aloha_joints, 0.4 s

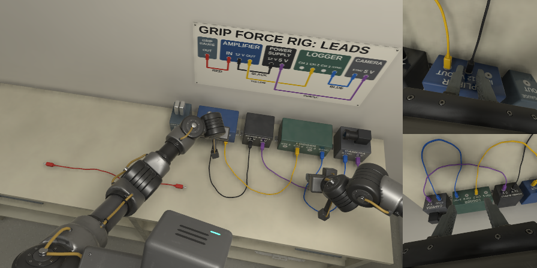R joints 78 60 -95 124 -60 -39 138, 511 -332 209, 53 6 -85, -11 99 0, 55. L joints 47 -7 -34 46 -34 -71 66, 670 26 70, 31 0 -95, 0 100 0, 27. Torso joints 861. Base. Camera 57 -42 1235, 47 9 -88, 18 -98 -1
[0.826, -0.125, -0.595, 0.800, -0.602, -1.242, 1.157, 0.24, 1.367, 1.043, -1.654, 2.170, -1.041, -0.680, 2.408, 0.50, 0.861, 0.000, 0.000, 0.000]

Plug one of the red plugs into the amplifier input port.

[0.765, -0.063, -0.575, 0.962, -0.757, -1.254, 1.183, 0.24, 1.371, 1.042, -1.654, 2.173, -1.046, -0.679, 2.414, 0.50, 0.860, 0.000, 0.000, 0.000]
